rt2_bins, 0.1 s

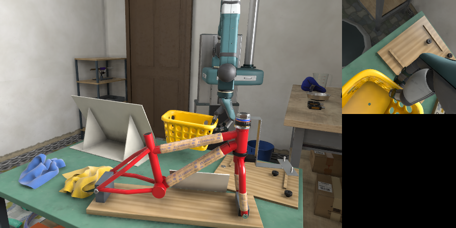R 418 -104 912, -21 -56 -80, 29 74 -60, 2, tips 15 36 124, 21 52 126, 5 54 125. Base. Camera 1439 -322 1234, -97 2 -26, 2 100 2

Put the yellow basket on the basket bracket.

0 128 128 146 128 128 128 255 128 128 128 128 128 128 128 128 128 128 128 128
